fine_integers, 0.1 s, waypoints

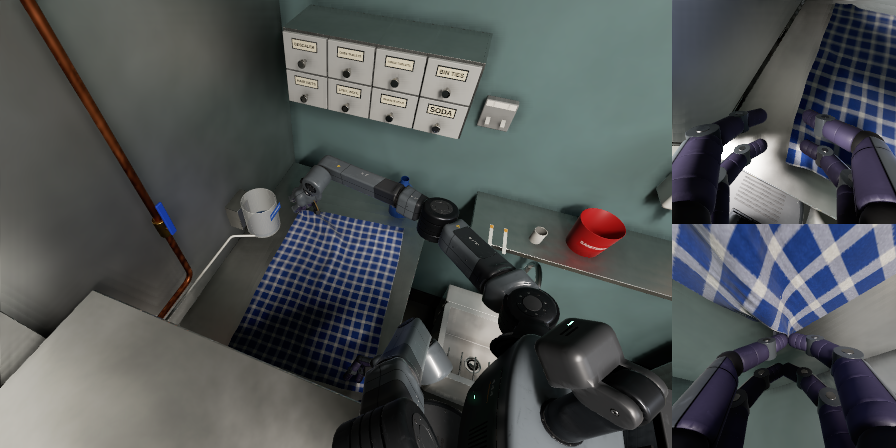R 836 -625 34, 41 -28 -87, 61 79 3, 0, tips 22 -4 176, 22 15 176, -22 5 177, -22 -8 176. L 390 -21 61, 56 25 -79, 38 -92 -2, 44, tips 22 32 176, 22 -31 176, -22 -32 176, -22 32 176. Camera 364 235 1078, 22 -60 -77, -93 -36 1
83578,-62470,3400,8544,24921,-1825,0,2167,-388,17616,2211,1463,17615,-2211,476,17660,-2211,-778,17630,39050,-2083,6070,-27909,-5483,-9466,4375,2239,3170,17585,2211,-3125,17613,-2211,-3167,17584,-2211,3163,17585

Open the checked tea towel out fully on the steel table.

83950,-62707,3115,8548,24955,-1812,0,2177,2059,16158,2211,-2195,15638,-2211,-3112,15368,-2211,2755,15488,39042,-2076,6040,-27825,-5448,-9642,4358,2243,3180,17583,2211,-3163,17622,-2211,-3154,17591,-2211,3260,17695
